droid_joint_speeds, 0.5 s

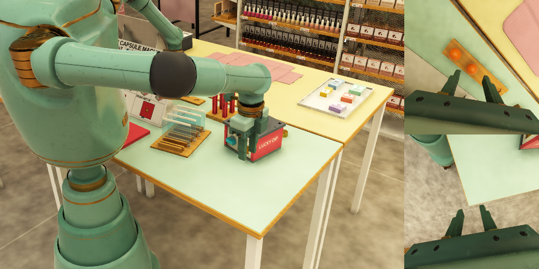R joints 99 24 -114 85 -106 81 -108, 507 -130 223, 0 0 -100, 61 80 0, 37. L joints 62 91 -111 75 122 -47 -106, 219 664 74, 0 0 -100, 100 -5 0, 51. Torso joints 416. Base. Camera 437 -1048 831, -5 85 -52, 100 5 0

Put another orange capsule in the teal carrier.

[0.00, 0.00, 0.00, 0.00, 0.00, 0.00, 0.00, 0.67, -0.08, -0.11, -0.05, -0.11, 0.10, 0.11, -0.10, 0.54, 0.000, 0.000, 0.000, 0.000]
